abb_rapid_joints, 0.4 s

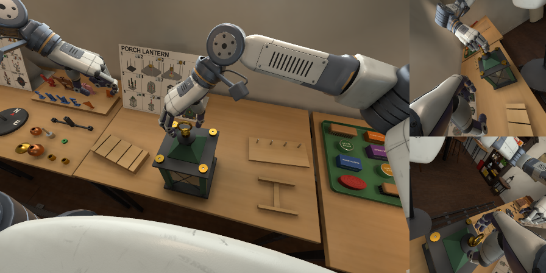R joints 88 9 -84 94 113 -67 -42, 390 135 1075, 0 0 -100, -54 84 0, 54, tips 15 12 124, 24 81 125, 6 81 125, -10 40 66, -22 39 60. L joints 77 87 -69 103 123 -80 -60, 426 393 1104, 0 0 -100, -25 97 0, 37, tips 15 -11 113, 15 -82 113, 6 -43 74, -10 -40 66, -22 -39 60. Torso joints 749. Base. Head 14 55. Camera 120 16 1450, 56 14 -82, 24 -97 0
T_ROB_R: MoveAbsJ [88.1,9.2,-84.4,93.7,112.7,-66.7,-42.5], vmax, fine, tool0;
T_ROB_R: g_MoveTo 53.9;
T_ROB_R: Set_thumb [14.8,12.3,124.2];
T_ROB_R: Set_index [23.9,81.4,125.2];
T_ROB_R: Set_middle [6.3,80.9,124.9];
T_ROB_R: Set_ring [-9.8,40.0,65.9];
T_ROB_R: Set_little [-21.6,39.4,59.6];
T_ROB_L: MoveAbsJ [77.5,87.4,-68.6,102.9,123.4,-80.1,-60.5], vmax, fine, tool0;
T_ROB_L: g_MoveTo 36.5;
T_ROB_L: Set_thumb [15.3,-11.2,112.5];
T_ROB_L: Set_index [15.1,-82.0,113.0];
T_ROB_L: Set_middle [6.4,-43.5,73.7];
T_ROB_L: Set_ring [-9.6,-40.4,66.1];
T_ROB_L: Set_little [-21.6,-39.2,59.6];
Set_torso [749.2];
Set_base [0.0,0.0,0.0];
Set_head [13.7,55.1];

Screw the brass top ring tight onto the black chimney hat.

T_ROB_R: MoveAbsJ [88.8,-2.7,-84.7,75.0,124.4,-91.7,-85.0], vmax, fine, tool0;
T_ROB_R: g_MoveTo 41.9;
T_ROB_R: Set_thumb [14.8,23.3,124.2];
T_ROB_R: Set_index [23.9,71.4,125.2];
T_ROB_R: Set_middle [6.3,71.9,124.9];
T_ROB_R: Set_ring [-9.9,39.9,65.6];
T_ROB_R: Set_little [-21.3,38.8,59.7];
T_ROB_L: MoveAbsJ [77.5,87.4,-68.6,103.1,123.3,-80.0,-60.3], vmax, fine, tool0;
T_ROB_L: g_MoveTo 36.6;
T_ROB_L: Set_thumb [15.6,-11.3,112.4];
T_ROB_L: Set_index [15.1,-82.1,113.0];
T_ROB_L: Set_middle [6.4,-43.4,73.1];
T_ROB_L: Set_ring [-9.6,-40.4,65.8];
T_ROB_L: Set_little [-21.4,-39.3,59.2];
Set_base [0.0,0.1,0.0];
